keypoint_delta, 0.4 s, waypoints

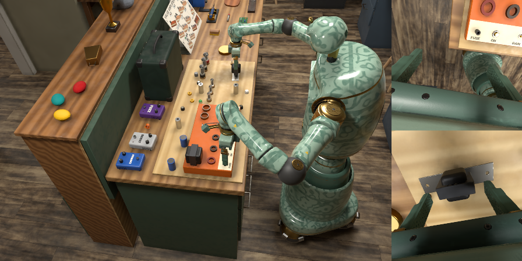R 139 1192 1638, 0 100 0, -12 0 -99, 88. L 44 1036 848, 0 100 0, 28 0 96, 110. Base. Camera 2079, -6 73 68, 100 8 0

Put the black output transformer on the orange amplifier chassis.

R500539501 L500500499499500502499501502
